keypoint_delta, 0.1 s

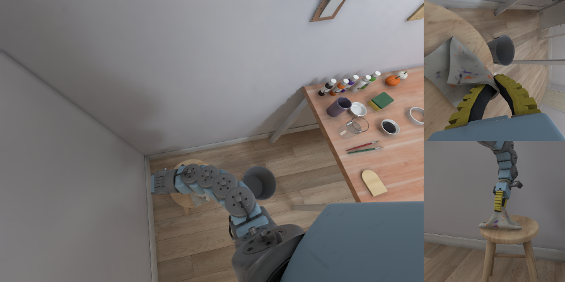R -58 947 115, 69 71 10, 71 -70 11, 0. Base. Camera 1481, 0 93 36, 100 0 0

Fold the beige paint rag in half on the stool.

R526497500477515505473524506 B500500500
